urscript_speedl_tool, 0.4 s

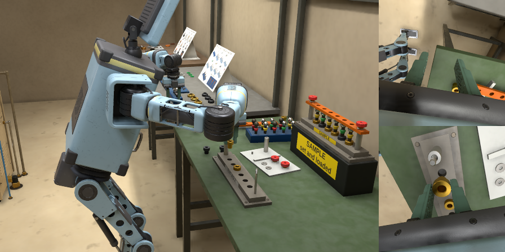R 165 615 1448, -1 100 0, 97 1 23, 29. L -85 598 1964, 0 100 0, 97 0 24, 46. Base. Camera 731, 0 36 93, 100 0 0

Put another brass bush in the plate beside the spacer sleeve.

speedl(in_tool([-0.005, 0.001, 0.055, 0.00, 0.00, 0.00]), a=5) # right
rq_move(253) # right
speedl(in_tool([0.000, 0.000, 0.000, 0.00, 0.00, 0.00]), a=5) # left
rq_move(149) # left
set_base([0.000, 0.000, 0.000])
